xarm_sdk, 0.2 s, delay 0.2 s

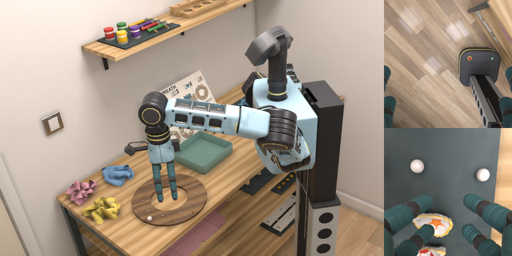R -145 -669 99, 8 -12 -99, 82 57 0, 30, tips 18 -23 131, 19 23 131, -19 23 131, -19 -23 131. L 451 356 525, 0 0 -100, 0 -100 0, 112, tips 19 66 131, 19 -66 131, -19 -66 131, -19 66 131. Base. Camera 396 1271 1242, -3 -85 -53, -99 10 -10
right.set_servo_cartesian([-145.0, -669.4, 99.1, 180.0, 8.3, 124.7])
right.set_gripper_position(228)
right.move_thumb(18.3, -22.9, 130.9)
right.move_index(18.6, 23.2, 131.2)
right.move_middle(-18.6, 22.7, 131.0)
right.move_ring(-18.6, -23.0, 131.1)
left.set_servo_cartesian([450.5, 356.1, 524.9, 180.0, 0.1, 0.0])
left.set_gripper_position(850)
left.move_thumb(18.6, 66.1, 131.0)
left.move_index(18.6, -66.1, 131.0)
left.move_middle(-18.6, -66.1, 131.0)
left.move_ring(-18.6, 66.1, 131.0)
base.move(0.0, 0.0, 0.0)

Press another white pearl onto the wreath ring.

right.set_servo_cartesian([-197.6, -678.8, 67.4, 180.3, 8.2, 118.8])
right.move_index(18.6, 23.3, 131.1)
right.move_middle(-18.6, 22.6, 130.9)
right.move_ring(-18.6, -23.1, 131.1)
left.set_servo_cartesian([450.2, 356.0, 525.0, 179.9, 0.1, 0.0])
base.move(0.0, 0.1, 0.0)
